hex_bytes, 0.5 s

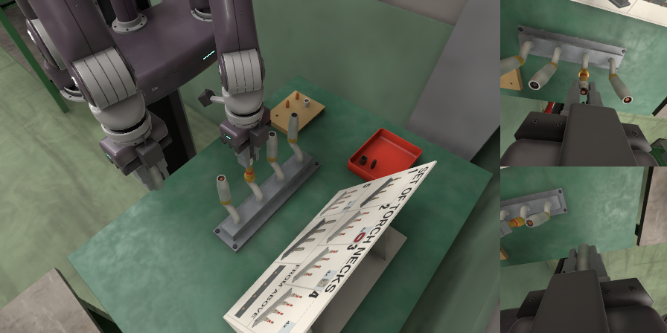R -199 480 342, 0 100 0, -67 0 -74, 25. L -29 546 432, 0 100 0, -68 0 -74, 17. Base. Camera 1581, -4 80 60, 100 5 0

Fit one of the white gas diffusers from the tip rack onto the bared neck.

800800800800800800DB27F47FA82A800800800E4C800800800
